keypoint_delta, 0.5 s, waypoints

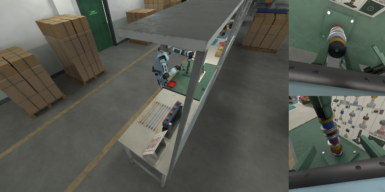R 691 1277 2044, 89 31 33, 35 0 -94, 110. L 772 1225 2096, -2 100 1, -51 0 -86, 39. Base. Camera 2272, -5 69 72, 100 7 0

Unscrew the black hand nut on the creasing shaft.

R500500500 L499500500546500498458499501 B500500500
